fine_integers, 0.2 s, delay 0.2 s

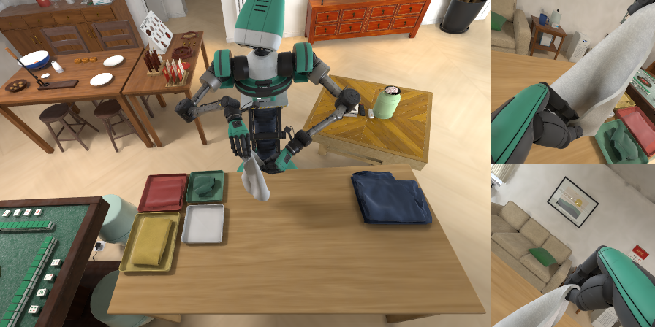R 607 -79 405, 56 14 -81, 79 20 58, 0, tips 15 37 125, 20 51 126, 4 49 127, -12 47 122, -28 49 110. L 540 -25 233, -13 -86 -49, -99 12 6, 0, tips 13 -37 125, 18 -53 126, 4 -50 125, -12 -47 122, -28 -49 109. Base. Camera 1199 -15 1108, -61 -8 -79, -1 100 -9
60710,-7892,40522,16467,21159,6752,0,1465,3743,12529,1991,5088,12573,407,4853,12656,-1223,4665,12161,-2768,4895,10957,54010,-2513,23254,14814,-16197,8004,0,1334,-3658,12506,1818,-5269,12614,418,-4993,12536,-1240,-4727,12184,-2768,-4874,10932,0,0,0

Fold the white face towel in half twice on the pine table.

59109,-8239,39729,16644,21374,6478,0,1732,6224,11540,1982,3877,12127,451,4126,12266,-1216,4735,12144,-2770,4969,10954,53872,1302,24978,15903,-18621,7614,0,1760,-6054,11550,1928,-3709,12012,464,-4404,12233,-1239,-4745,12182,-2707,-4916,10916,-4,12,-3
